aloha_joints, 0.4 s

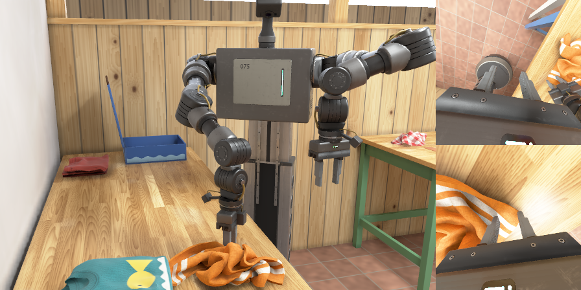R joints 76 -11 -114 46 -65 4 65, 563 2 15, 0 0 -100, -100 7 0, 39. L joints 108 37 -119 118 -68 5 29, 463 264 212, 0 0 -100, 64 -77 0, 50. Torso joints 812. Base. Camera 1616 285 590, -93 -28 -24, -29 96 0
[1.888, 0.647, -2.073, 2.066, -1.181, 0.081, 0.499, 0.45, 1.327, -0.192, -1.995, 0.804, -1.134, 0.074, 1.137, 0.35, 0.812, 0.000, 0.000, 0.000]

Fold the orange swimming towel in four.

[1.887, 0.647, -2.073, 2.062, -1.181, 0.083, 0.496, 0.45, 1.320, -0.211, -2.012, 0.744, -1.128, 0.110, 1.100, 0.21, 0.811, 0.000, 0.000, 0.000]
